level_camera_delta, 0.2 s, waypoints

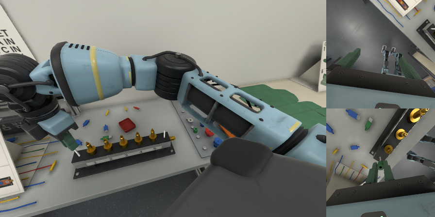R -270 313 214, 0 100 0, 90 0 -43, 17. L -399 149 -60, 0 100 0, 77 0 64, 110. Base. Head -40 40. Camera 441, 0 64 77, 100 0 0

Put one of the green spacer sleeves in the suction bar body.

R500501500500500499493 L501500501 B500500500
